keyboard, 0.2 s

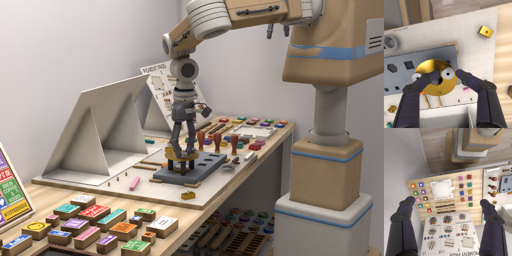R 317 139 2068, 0 100 0, -56 0 -83, 126, tips 0 -74 146, 0 74 147. L -21 433 1522, 0 100 0, -51 0 -86, 29, tips 0 23 146, 0 -23 146. Base. Camera 540, 0 23 97, 100 -1 0

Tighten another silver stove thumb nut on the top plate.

L> q25
